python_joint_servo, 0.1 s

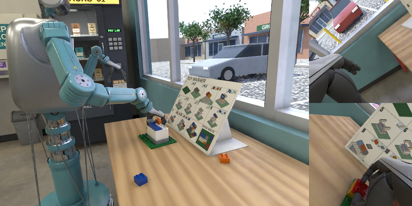R joints 7 49 -26 100 28 -46 39, 442 -339 20, -2 10 -100, 100 -6 -3, 15, tips 17 25 106, 18 65 107, 6 45 62. L joints 18 -7 -27 137 -19 -115 14, 395 104 243, 0 0 -100, -100 0 0, 96, tips 15 12 123, 21 -106 124, 4 -106 125. Torso joints 318. Base. Camera 24 -1159 385, 44 87 -24, 88 -47 -7
right.servo_j([0.129, 0.862, -0.452, 1.746, 0.482, -0.798, 0.675])
right.gripper.move(0.015)
right.move_thumb(0.017, 0.025, 0.106)
right.move_index(0.018, 0.065, 0.107)
right.move_middle(0.006, 0.045, 0.062)
left.servo_j([0.316, -0.117, -0.471, 2.390, -0.326, -2.009, 0.249])
left.gripper.move(0.096)
left.move_thumb(0.015, 0.012, 0.123)
left.move_index(0.021, -0.106, 0.124)
left.move_middle(0.004, -0.106, 0.125)
torso.move(0.318)
base.move(0.000, 0.000, 0.000)

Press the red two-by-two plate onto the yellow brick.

right.servo_j([0.124, 0.861, -0.451, 1.743, 0.477, -0.792, 0.676])
right.gripper.move(0.013)
right.move_thumb(0.017, 0.024, 0.106)
left.servo_j([0.319, -0.118, -0.472, 2.390, -0.327, -2.011, 0.248])
